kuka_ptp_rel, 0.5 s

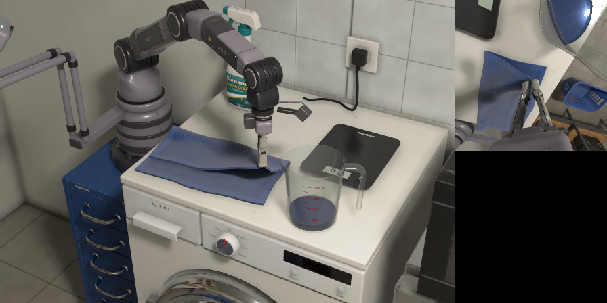R joints 26 52 48 0 81 -62, 521 -255 97, -1 0 -100, 59 -80 -1, 3. Camera 1103 -1327 939, -44 70 -56, 86 51 -3

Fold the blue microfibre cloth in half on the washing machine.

PTP_REL {A1 0.64, A2 5.88, A3 -6.88, A4 0.16, A5 0.83, A6 -11.67}
GRIP(5.8)
